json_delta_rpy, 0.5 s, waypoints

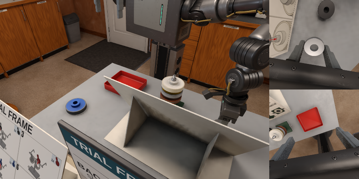R 455 42 370, 0 0 -100, 0 -100 0, 110. L 396 548 53, 0 0 -100, -97 -26 0, 49. Camera 921 572 553, -59 -50 -63, -65 76 1

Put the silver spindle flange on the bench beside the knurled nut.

{"right": {"position": {"x": -0.2, "y": -0.2, "z": 0.0}}, "left": {"position": {"x": 1.2, "y": -0.7, "z": -35.7}, "grip": 0.36}}
